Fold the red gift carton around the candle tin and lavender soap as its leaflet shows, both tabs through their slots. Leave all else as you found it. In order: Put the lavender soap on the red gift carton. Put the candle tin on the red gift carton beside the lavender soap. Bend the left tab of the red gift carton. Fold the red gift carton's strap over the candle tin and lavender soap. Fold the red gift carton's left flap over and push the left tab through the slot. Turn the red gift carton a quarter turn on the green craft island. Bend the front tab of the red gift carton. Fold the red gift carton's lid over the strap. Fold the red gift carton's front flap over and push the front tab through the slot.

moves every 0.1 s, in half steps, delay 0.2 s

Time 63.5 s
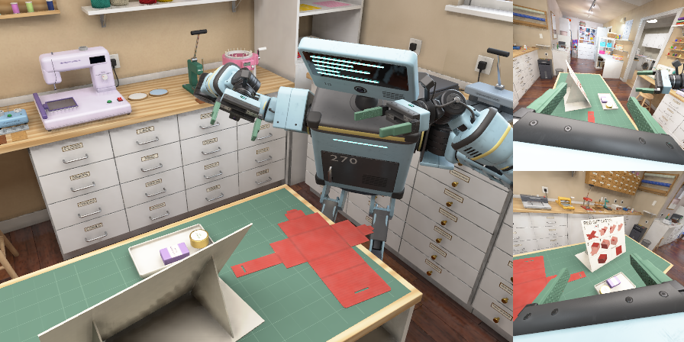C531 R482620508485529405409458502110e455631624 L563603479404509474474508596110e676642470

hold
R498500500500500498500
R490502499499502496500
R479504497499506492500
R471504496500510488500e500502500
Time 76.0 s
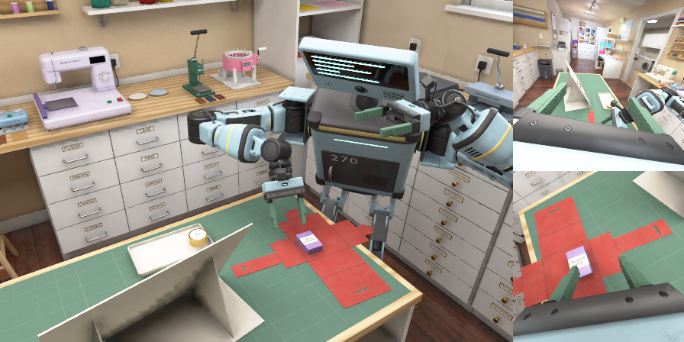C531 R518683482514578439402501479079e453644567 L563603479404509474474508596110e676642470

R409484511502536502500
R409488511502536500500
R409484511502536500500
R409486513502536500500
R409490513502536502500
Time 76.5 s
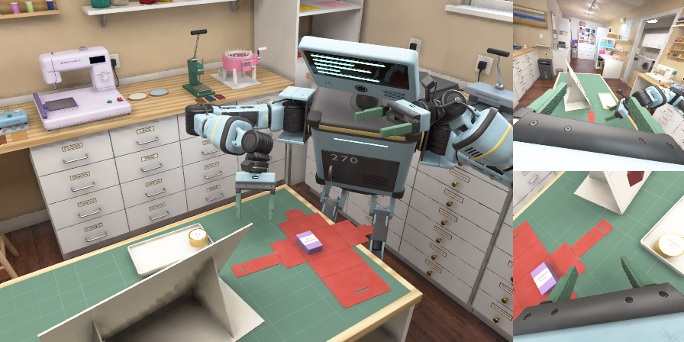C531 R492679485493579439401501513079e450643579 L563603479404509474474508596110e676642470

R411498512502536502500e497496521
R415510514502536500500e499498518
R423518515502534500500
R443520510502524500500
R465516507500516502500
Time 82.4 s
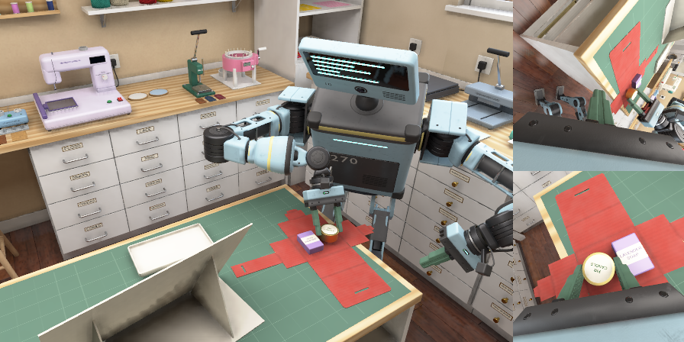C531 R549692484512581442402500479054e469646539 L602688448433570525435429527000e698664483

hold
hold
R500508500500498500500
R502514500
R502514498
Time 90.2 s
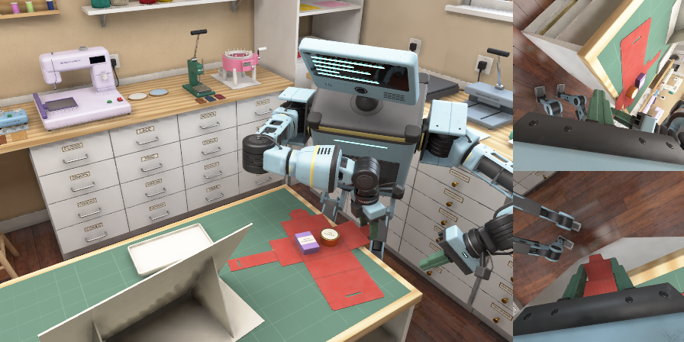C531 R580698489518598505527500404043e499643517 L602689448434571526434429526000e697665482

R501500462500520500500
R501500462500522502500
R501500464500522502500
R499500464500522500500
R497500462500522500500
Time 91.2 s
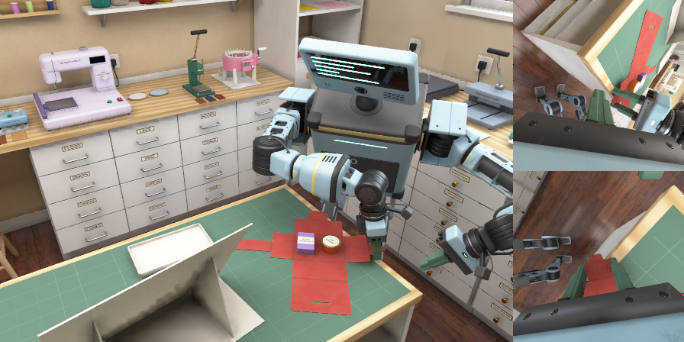C531 R579698468518598497486500401043e507643514 L602689448434571526434429526000e697665482

R491500465500522500500
R489500465500522500500
R489500467500520498500
R493496479499512492500e494494503
R497494492496504486500e477498507
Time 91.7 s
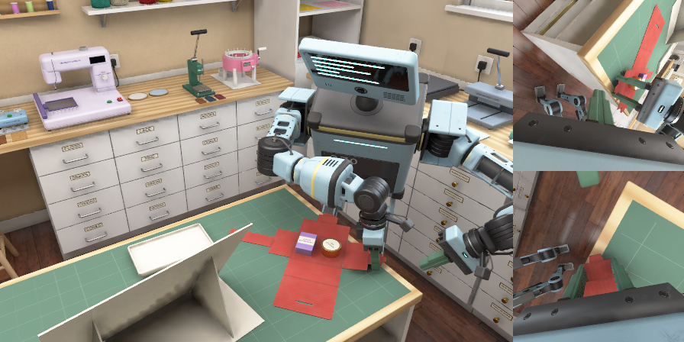C531 R576697458517598494466500406043e510643513 L602689448434571526434429526000e697665482

R496488499491502479500e454512515 L494498503
R496488503488500471500 L489496506
R496484501487500467500 L479488509
R496486501487500465500 L469486512
R496484501487500467500 L460482516
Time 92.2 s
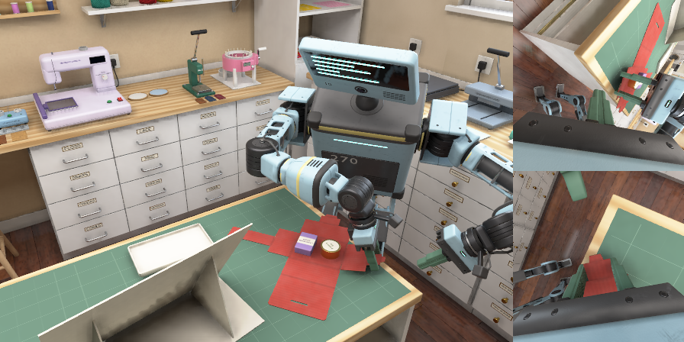C531 R575695456535593485463499407043e502645516 L600688449434571526434429525000e696665482

R494484501487500467500 L452480519
R494486501489500467500 L450478519
R494488503489500467500 L452478519e471492482
R492488503487502467500 L458480518e476490485
R492486503487502467500 L468484515
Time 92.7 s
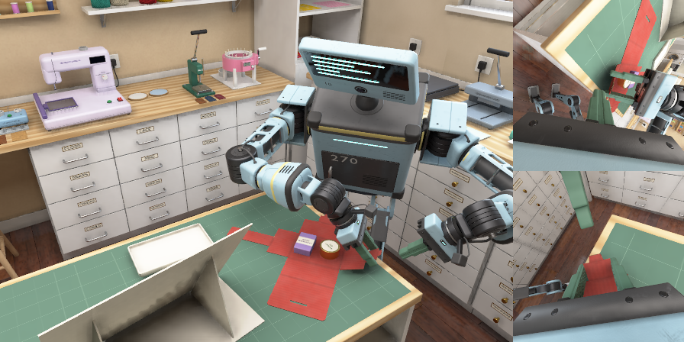C531 R574691457561575476463500407043e488655523 L588683454434571526434429526000e690665478

R492486501487500467500 L477488509
R492488501490500469500 L485494506
R490486503493500481500
R490484503 L498500500
R490484503502500502500
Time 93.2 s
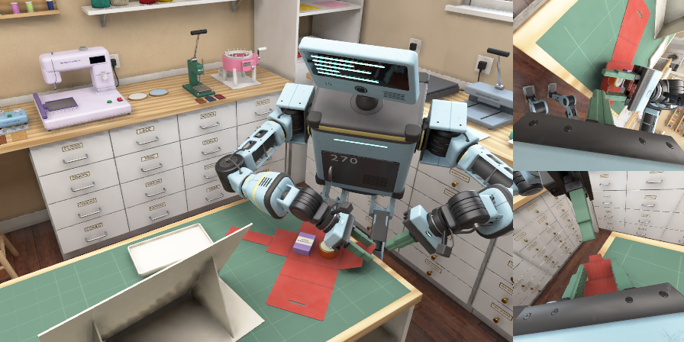C531 R573688457580552468463500407043e480668532 L581679457434571526434430526000e684663475

R491486505
R494490503
hold
R500498500
hold
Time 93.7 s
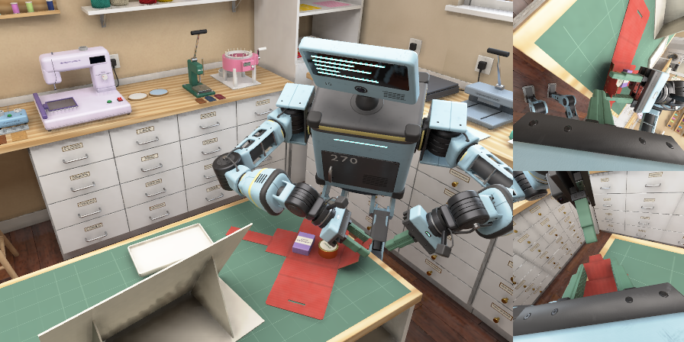C531 R570684458580552468463500407043e478668534 L581679457434571526434429526000e684663475

L498500500
L484498504
L471498508500502500500
L465500509
L465500509498502502500
L471494510
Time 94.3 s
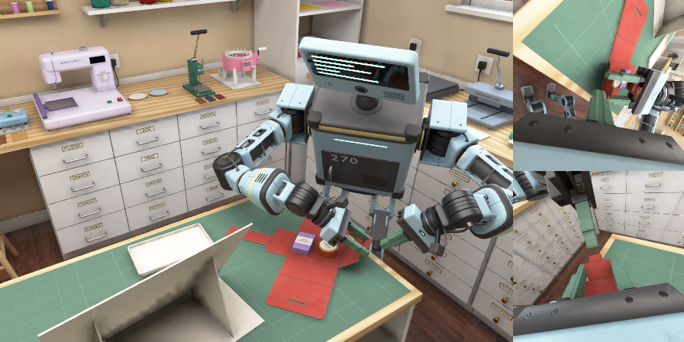C531 R570684458580552468463500407043e478668534 L577679458435571526434429526000e681664474

L475488510
L479484509
L481482509
L483490506
L486500504e491492495
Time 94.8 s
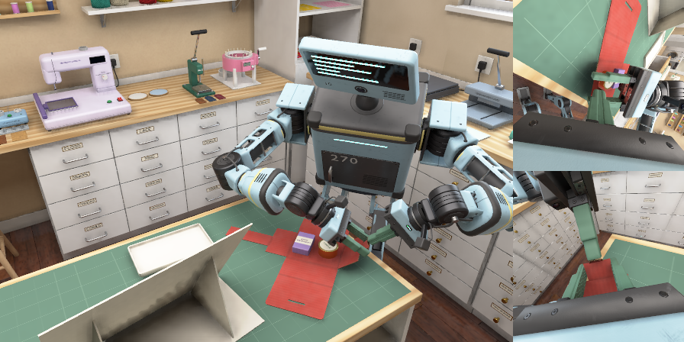C531 R570684458580552468463500407043e477668534 L570677460434571526435429527000e675664471

L488508504
L492510503
L494512503
L498512502
hold
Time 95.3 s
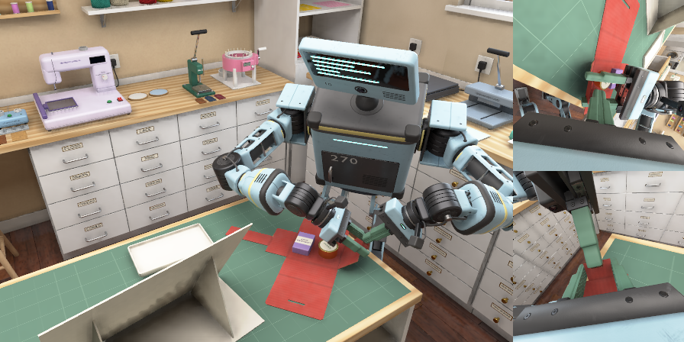C531 R570684458579552468463500407043e477668534 L567677461434571526435429527000e673663470

L500500500
L502486500
R500500500500500500519 L502472498
L502478498
L500492500
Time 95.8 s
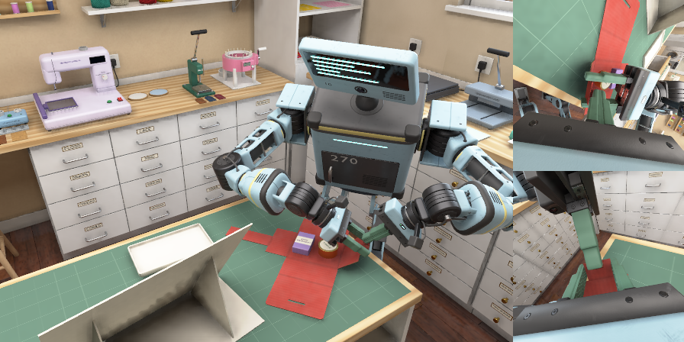C531 R570684458579552468463500407043e478668534 L567676461434570526435429527000e673663471

hold
R498500500
R492494503
R485486506 L498502502
R469478512500500502500 L487506508500500498500
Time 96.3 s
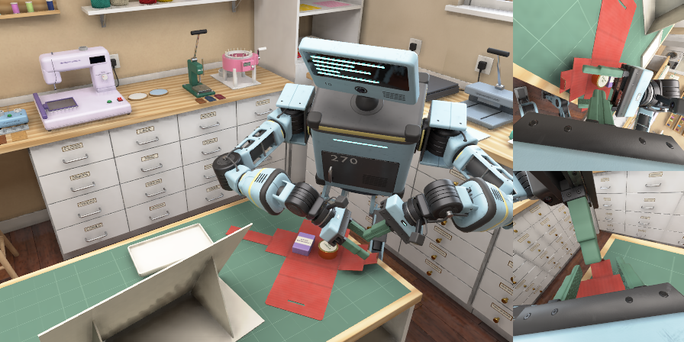C531 R570684458579552468463500407062e477668534 L567674461434570526435429527000e673662470

R452474519500500502505e467478527 L474514514499500496500
R433482528500500502500 L455522522499500494500
R418494536502500502500 L441530528497500492500
R409506539503500504497 L436532531497500492500
R405510540 L438532531497500492500
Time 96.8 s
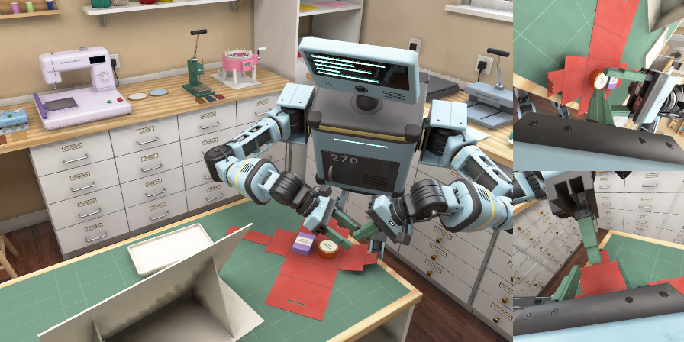C531 R557679464579553468463500407067e470664540 L560678465437573526433431528000e668662469

R403514542 L449534527e453500494
R403516542500498502500 L460532520498500498500e469506498
R405520540501500504500 L475528512e480510501
R404522538 L487522506
R406522537502500502500 L496514501
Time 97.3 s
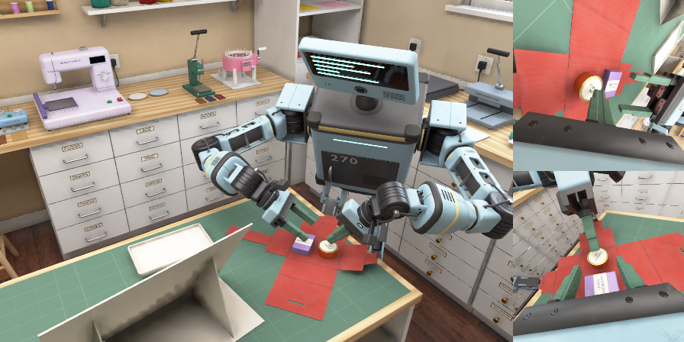C531 R531682475577555469463500407064e458666559 L546687472440576524429436529000e654664467

R406522537502498502500e481492555 L500510500
R416524534500498502500
R425526529500500502500
R444532522
R465530513
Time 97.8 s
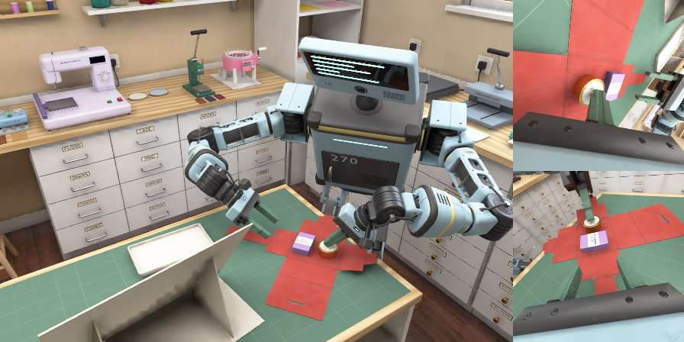C531 R506689485576557469463500407064e452665576 L545690472440576524430435529000e653665468

R483524506
R492516501
R498508500
hold
hold
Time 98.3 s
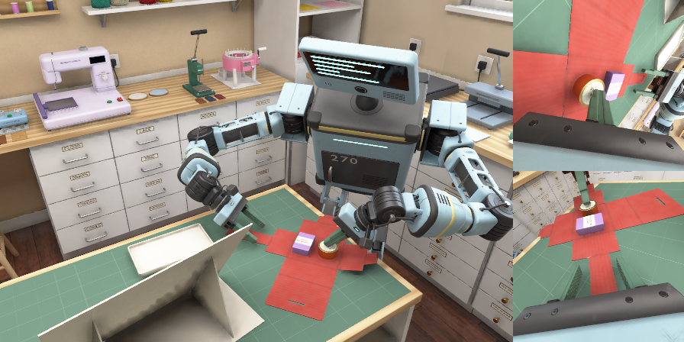C531 R499695488576557469463500407064e451666581 L545690472440576524430435529000e653665468

R500502500
R502508500
R502512500
R502512500
R502510498500502502500
R502510498
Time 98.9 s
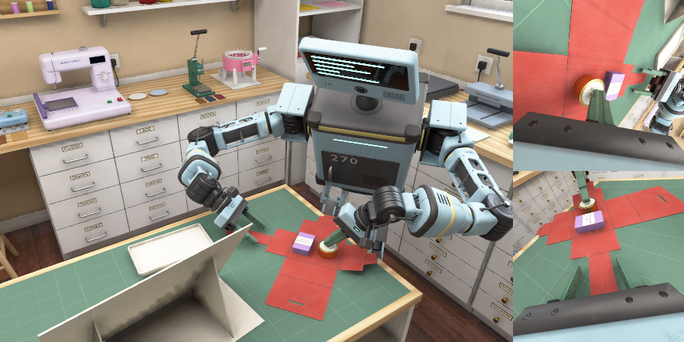C531 R499697488576557469463500407064e451667581 L545690472440576524430435529000e653666468

R500500500500500500500 L500500500
hold
hold
R502500500
hold
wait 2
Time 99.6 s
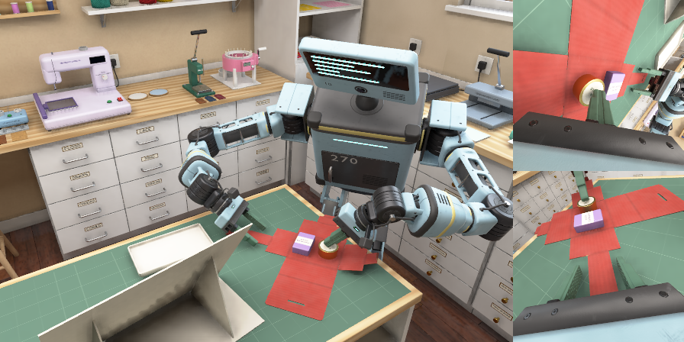C531 R499697488576558469462500407064e451667581 L545690473440576524430435529000e653665468

R500502500500500500473
hold
hold
hold
hold
hold
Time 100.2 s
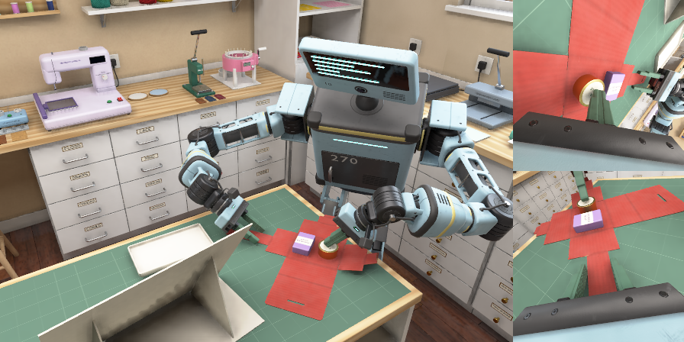C531 R499697487576557468462499408043e451667581 L545690472440576524430435529000e653665468

R500502502502500500493 L500504500
R502500502502500502504 L500506500
R502496500505500507500
R502488500506498513500
R504480499511498523500
R506476499514498530500
R510474497514498530500
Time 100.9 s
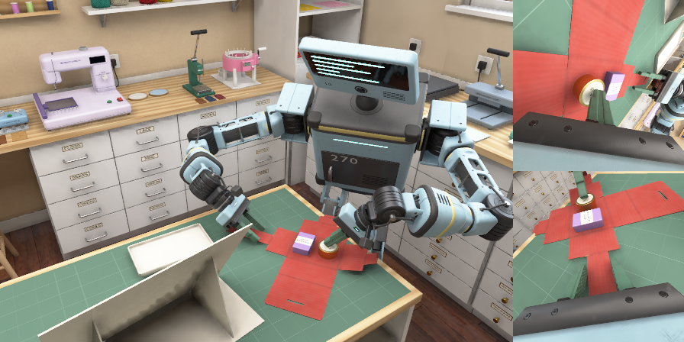C531 R500696488570564470462499408043e451665581 L545690472440576524430435529000e653666468

R512474496514498530500
R514474496515498532500
R513474494515498532500
R515476494514498530500
R517478494514498530500
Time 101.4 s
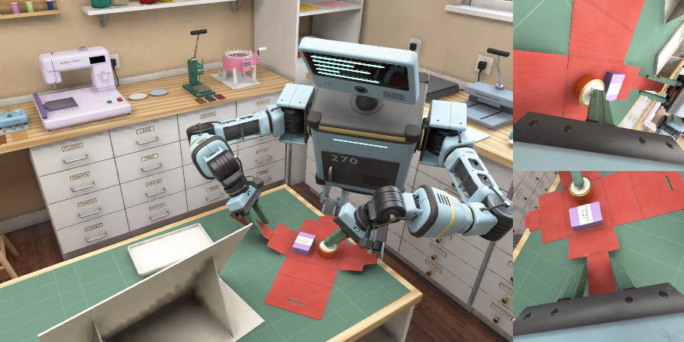C531 R502688487546586480461499408043e452658571 L545690472440576524430435529000e653666468

R519478493514498530500
R521480491514498530500
R523482491514498530500
R525482490514498530500
R527484490514498530500e542460440
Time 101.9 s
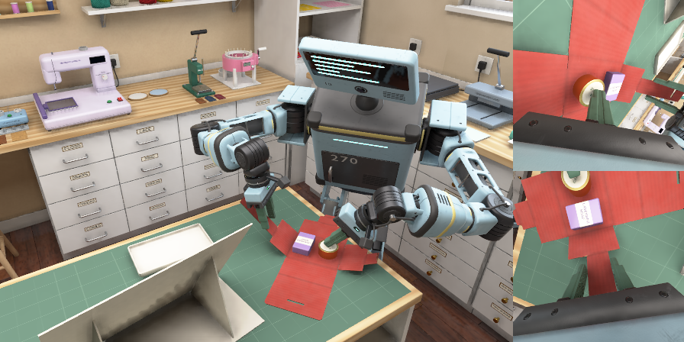C531 R506682485517598492461499408043e458649555 L545690472440576524430435529000e653666468

R529488490514498530500e545454443
R529490490514498530500e551450444
R531494490514498530500e557448448
R533496487514498530500e564442451
R527496490514498528500e564452455
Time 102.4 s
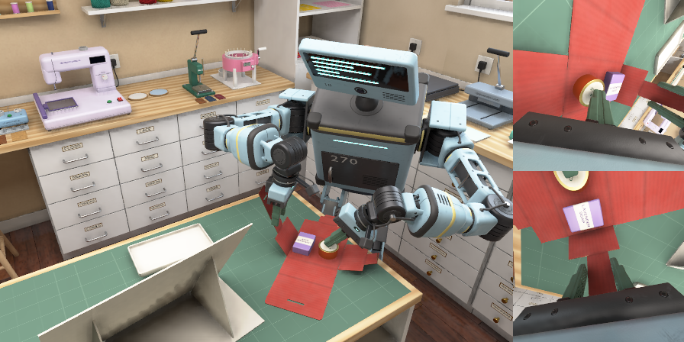C531 R512677482486599505461499408043e470637539 L545690472440576524430435529000e653666467

R519498493508498517500e539476474
R508502499503498504517
hold
hold
hold
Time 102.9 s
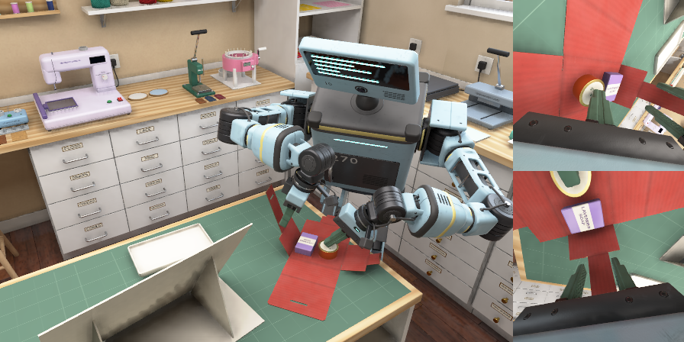C531 R516676481469594513461500408054e482627530 L545690472440576524430435529000e653666468

L500504500
R494498501501504496500 L500490500
R485494506501510494500e486488516 L502474500
R474488514500518488500e478476527 L515466494500500502500
R466482519500524484500e469472539 L536466483501500504500
R462480519501528482500e466476543 L562470469503500504500
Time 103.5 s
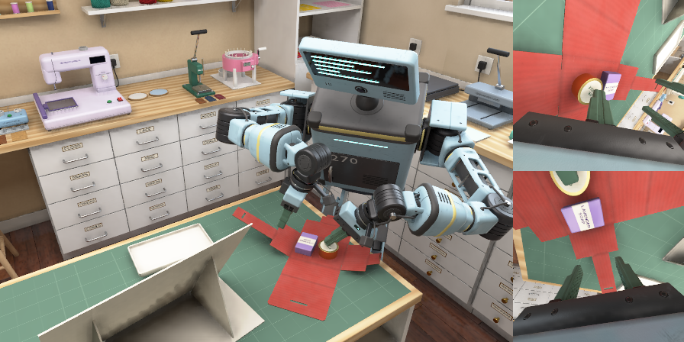C531 R515676481472595514458501409060e480626532 L545687472440576524430435529000e653664467

R460478520501530482500 L583472458503500506500
R458478520501532482500 L593478455503500506500
R458478520501532482500 L593480455503500506500
R458478520501530482500 L589486457503502506500e571496520
R458478518501530482500 L582496462503502506500
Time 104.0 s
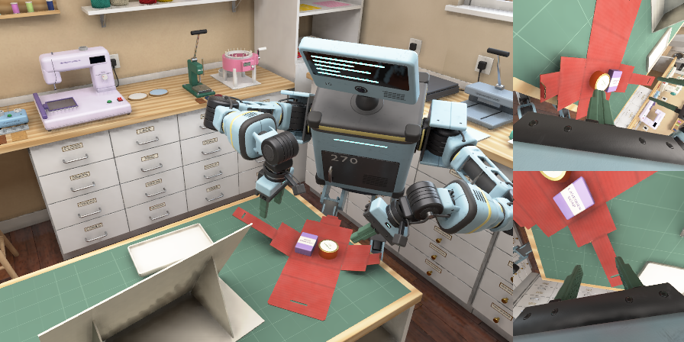C531 R504670487493598519437510423060e471622543 L563679464436573525433432528000e669663469

R458482518501530480500 L563518473503500504500
R458490518501530480500 L540540484502500502500
R456500518501530482500 L515556494
R456508518501530482500 L498562500
R456514518501532482500e474518544 L492552503
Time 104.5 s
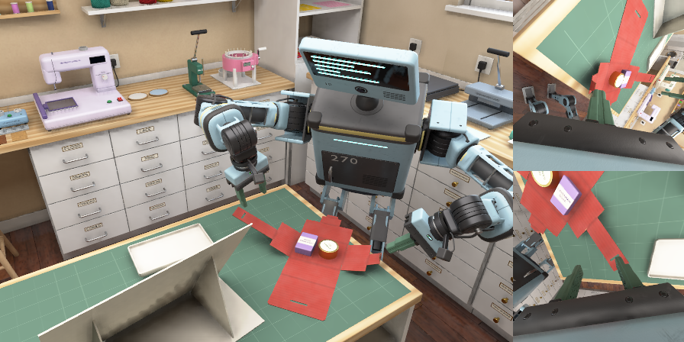C531 R493666492517597518420525445060e462626554 L582682455433569527436428527000e684665475

R456516518501532482500e476516546 L490532503
R456514518499530482500 L494516503
R456514518499530480490
R456514516501530480500
R456514514501530482500
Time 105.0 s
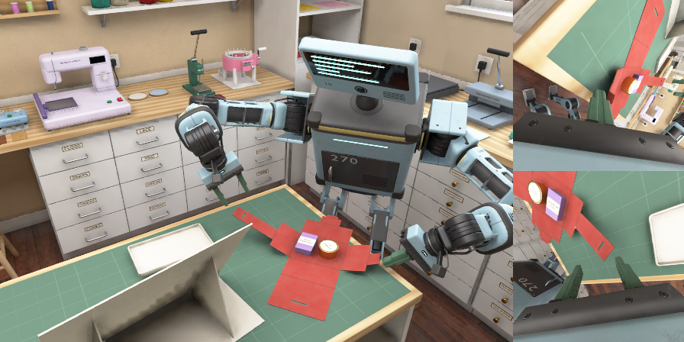C531 R481669497539592510413540470060e454631567 L581693455433569528436428527000e685670477

R460516514501530482500
R463520513501530480500
R477528507501530482500
R492536499501532482500
R503542495501532480500
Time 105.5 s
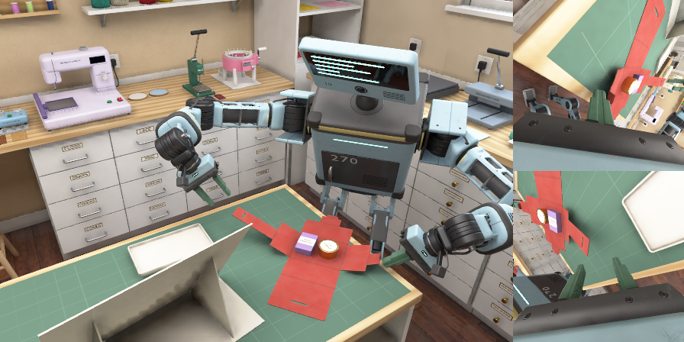C531 R469673501557582497418556495050e450638578 L581693455433569527436428527000e685670477

R507546493501530480500
R507544493499528482500
R507542493500528484500
R505532493500522488500
R503520495501514492500
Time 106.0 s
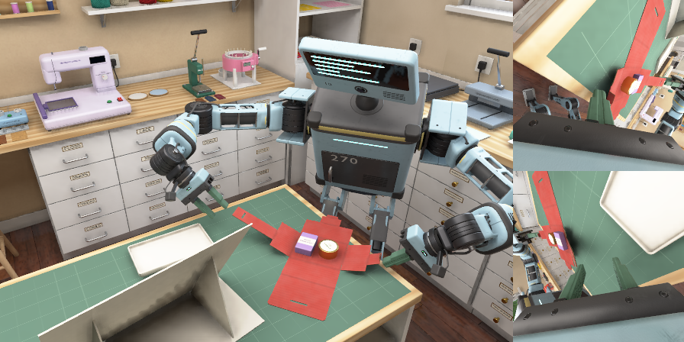C531 R469685500567571480431570518050e449645587 L581693455433569527436428527000e685670477

R502510498
hold
hold
R518498496 L496502501
R539492487500502500503 L492502503
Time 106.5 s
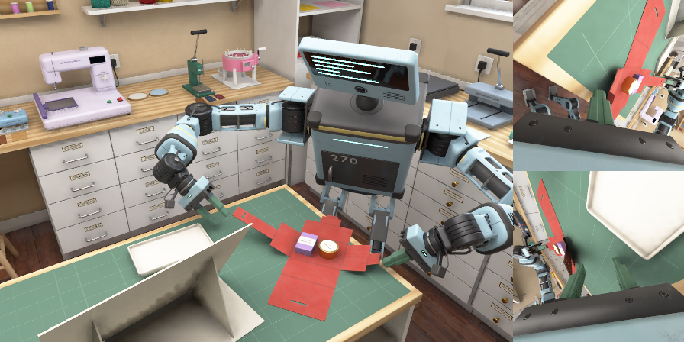C531 R470690499569567472438575526050e448647590 L581693455433569527436428527000e685670477

R552474481e501484492 L487502508
R559454478500502500513 L481502511
R565444475 L477498511
R569452474500500500515 L479494511500500500526
R576480469 L481482509
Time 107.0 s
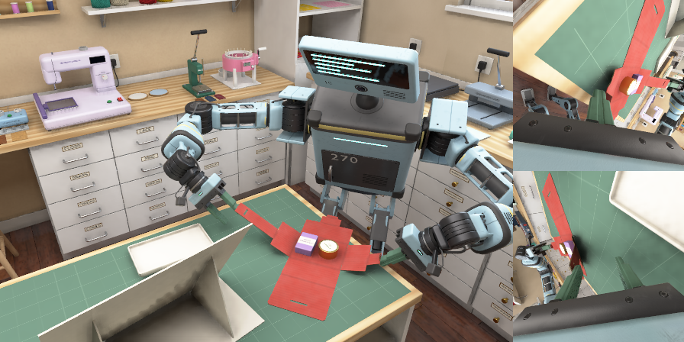C531 R481684496569567471439575526063e448644588 L578693457433569527436428527000e683670476

R584514466 L483476506
R580544467e506502457 L481474507
R569554470500500502500 L481472507e486486488
R563542473501500504500 L479470509
R563520473503500504493 L477472509
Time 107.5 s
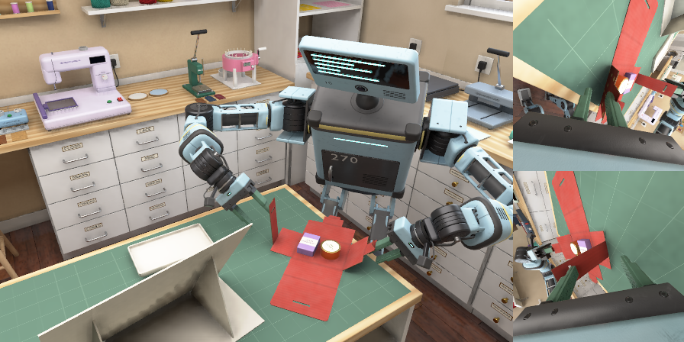C531 R502682487569566471439575526078e450643578 L573688459433569528436428527026e679669474

R557508476503500510500 L477478509
R550500481506500515482 L475480510
R538490485509500523500 L475484510
R529486488512500531492 L475486510
R521486491515500534500e535436449 L483488506
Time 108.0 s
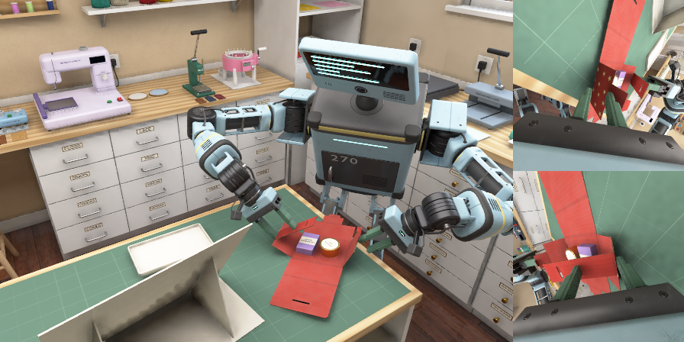C531 R518688480563572473433569528057e454641565 L567682462434570527436428527026e673666471

R517488494515500534497 L489494506
R519492493513500535500
R519496493512500531500
R517500494511500523500
R513500494506500515500 L500500500
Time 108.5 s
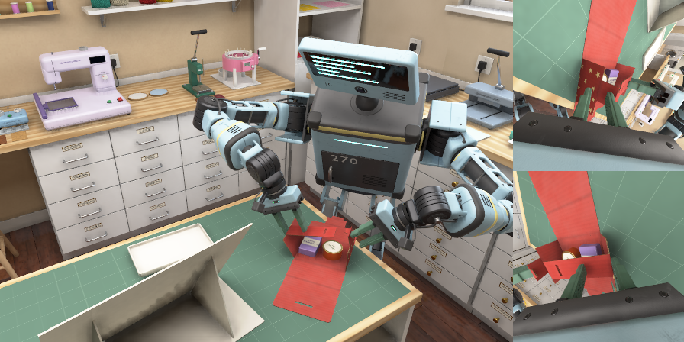C531 R524685477538591483416542535046e463626551 L562679463434570527436428527026e670665470

R508500497503500508500
R502500500
R500500500500500500500
hold
L502500500500500500504
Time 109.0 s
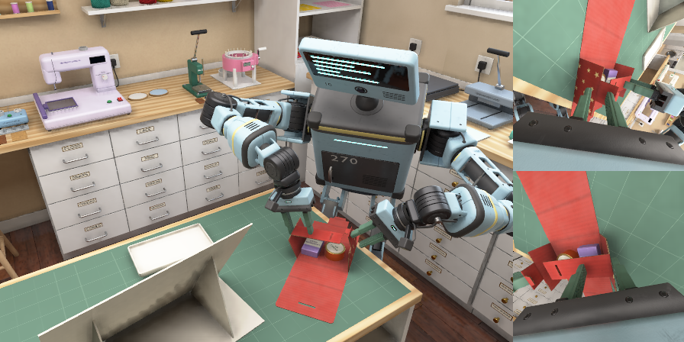C531 R527685476526596489412529538046e470621545 L562679463434569527436428527026e670665470

L511500494
L521498491
L525500488502502500500
L525500488e517494504
L525500488500502500500
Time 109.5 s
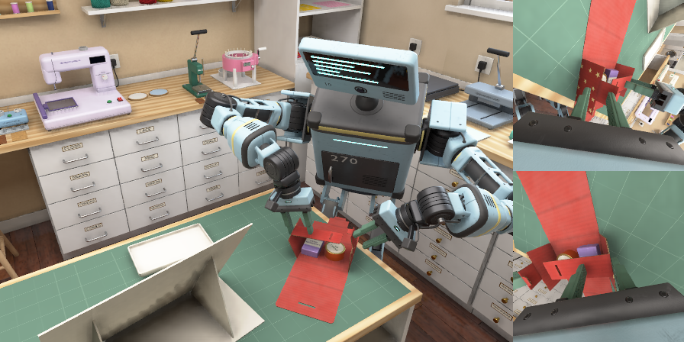C531 R527685476526596489412529538046e470621545 L565679462433569527436428527030e672665470

R502500500500500502500 L519498491
R508500497503500508500 L500498500
R515498494506502511500 L477496509
R519496493503502506500 L464498515
R519496493497500496500 L462504515
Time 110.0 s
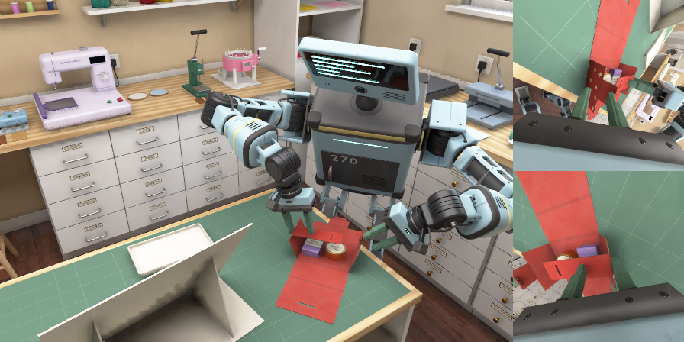C531 R528685476524596489411526538046e471620544 L569679460434569529436428527030e675664471

R517498492497500490500 L468508515
R515500492497500492500 L475512512500500498500
R510502497500500498500 L487514506494500489500
R506502499501500504500 L492512503491500481500
R502500500503500508500 L494510501491500479500e474468489
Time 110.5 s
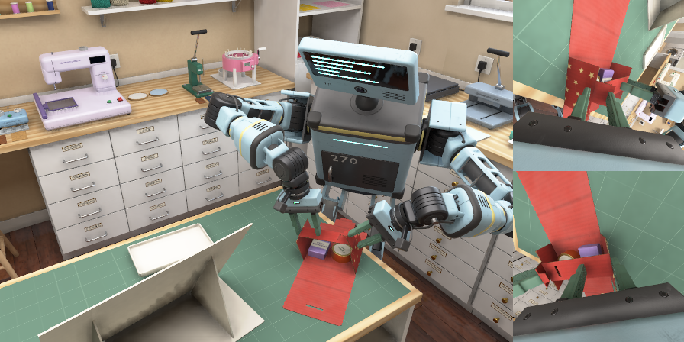C531 R532684474526596489412528538046e473620541 L560680464434570529436428527030e668665470

R500500500503500508500 L498508500494500483500
L504502497498500498500
R500500500500500498500 L508500497504500512500
R500498500497500492500 L512500496508500517500
R500498500497500490500 L512498496509500519500
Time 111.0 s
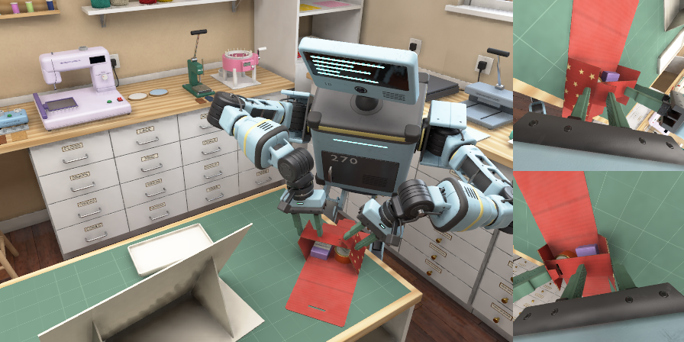C531 R533684474521597490411523539046e476619539 L559682464444579524427439532030e663660468

R500500500497500494500 L510498497509500519500
L509500495507500519500
L506500497504500512500
hold
hold
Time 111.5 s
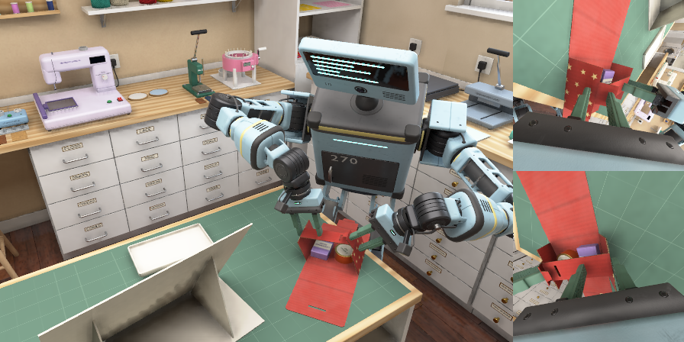C531 R533684474526596488412529538046e473620541 L562682463431566530439425526030e671667471

hold
hold
L498502500505502507514
L498506500508502515521
L500510500509500519500
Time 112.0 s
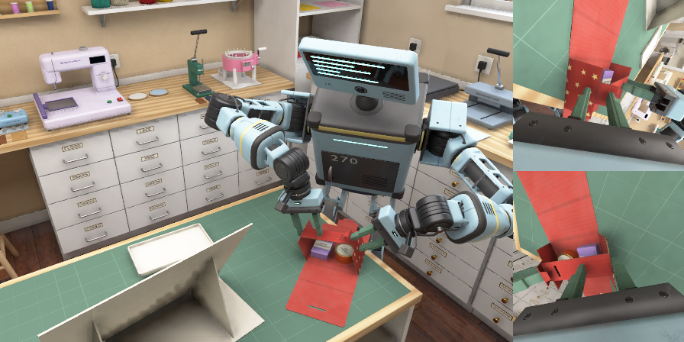C531 R533684474526596488412529538046e473620541 L562682463430565530440424526030e671668471

L502510500509500519512
L502510500506500517500
L502510498506500515500
L498506500506500513500
L494502503505500509500
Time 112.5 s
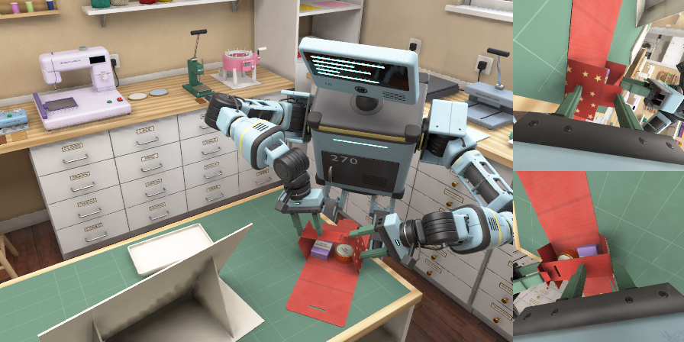C531 R533684474526596488412529538046e473620541 L562684463421551535453414520059e675676474

L491496505503500510500
L487496506503500508503
R500500500500500498500 L485498506503500506500
L485500508503502506495
L485502508503502506500
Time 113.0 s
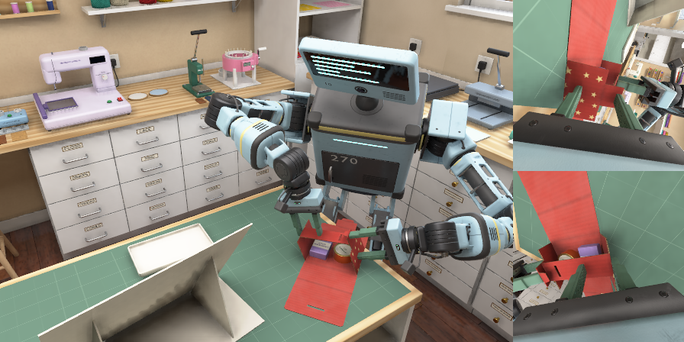C531 R533684474526596488412528538047e473620541 L561684464417541537462409516061e675680476

L485502508e494502499
R508502497
L489504508500500502500
hold
hold
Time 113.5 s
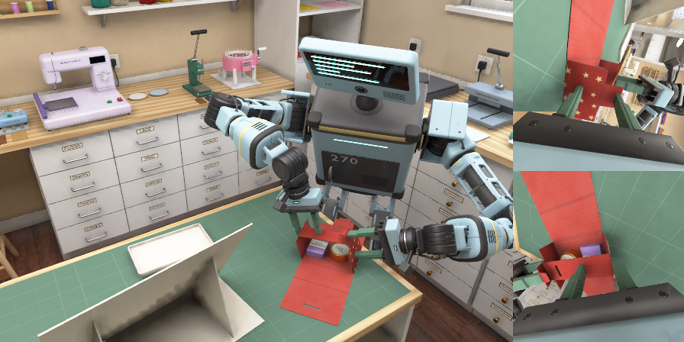C531 R532684474526596489412528539047e473620541 L560684464416538538465408515057e674681476

hold
hold
R506504497503500504500 L496500503502502502503
R504506497503500508500 L502498500
R507506495 L506498497501502504500
R511502494500500498500 L507496495501500504496
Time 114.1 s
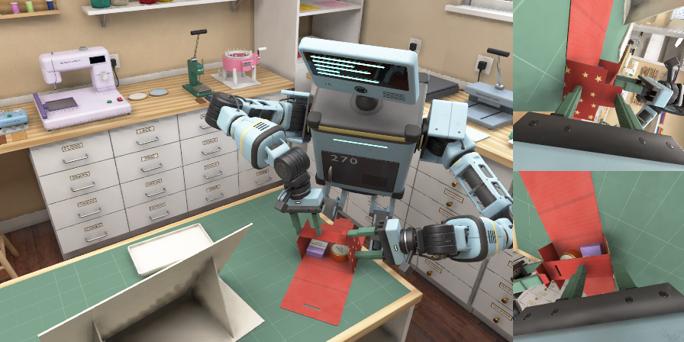C531 R532684474523597490411525539046e474620541 L560683464415537538466407515060e674681477

R515500494499500496500 L509498495
R515500494497500496500 L510500497
R513500494497500496500 L508500497
R511500494499500496500 L506500497500500500496
R509502495499500496500 L506500497500500498500
